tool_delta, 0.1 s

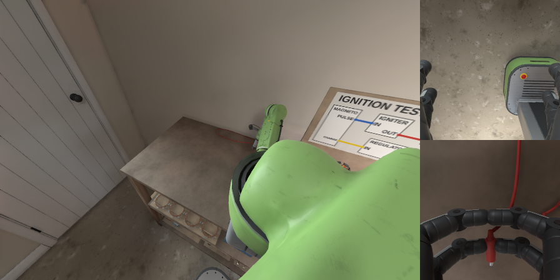R 274 619 615, -12 99 7, 45 -1 89, 0, tips 18 -7 126, 18 4 125, -18 11 127, -18 -11 127. L -540 692 -91, 0 100 0, 67 0 74, 126, tips 18 74 147, 18 -74 147, -18 -74 147, -18 74 147. Base. Head -48 42. Camera 671, 0 67 74, 100 0 0

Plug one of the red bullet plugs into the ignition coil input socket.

R482450493505501474500t500505497i500491494m500484490r500516490 L500500500 B500500500 E501500
